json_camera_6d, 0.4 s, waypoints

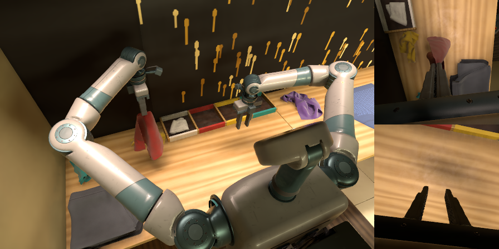R 285 3 1202, 0 68 73, 93 -27 25, 40. L -187 -55 1004, 0 68 73, 37 68 -63, 2. Base. Camera 1097, -1 -68 -73
{"right": {"position": [0.285, 0.003, 1.202], "rotation": [-0.371, -0.677, 0.636, 0.929, -0.274, 0.250], "gripper": 0.040}, "left": {"position": [-0.187, -0.055, 1.004], "rotation": [0.929, -0.272, 0.249, 0.369, 0.682, -0.632], "gripper": 0.002}, "base": [0.000, 0.000, 0.000]}

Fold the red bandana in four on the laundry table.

{"right": {"position": [0.285, 0.002, 1.202], "rotation": [-0.371, -0.677, 0.635, 0.929, -0.274, 0.250], "gripper": 0.040}, "left": {"position": [-0.095, -0.069, 0.995], "rotation": [0.929, -0.274, 0.247, 0.369, 0.680, -0.634], "gripper": 0.000}, "base": [0.000, 0.000, 0.000]}
